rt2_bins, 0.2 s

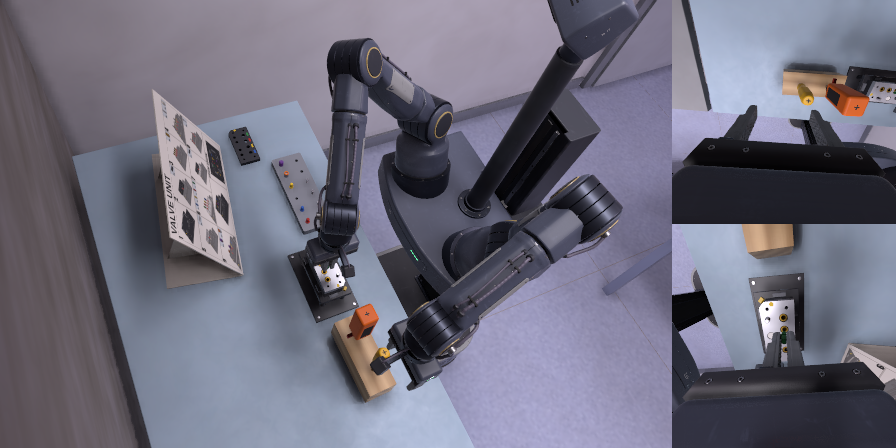R 416 25 146, 0 0 -100, 100 -1 0, 8. L 407 329 281, 0 0 -100, 0 -100 0, 76. Base. Camera 773 490 1349, -30 -40 -86, -90 42 12

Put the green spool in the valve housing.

0 128 141 120 128 128 128 255 128 128 128 128 128 128 79 128 128 128
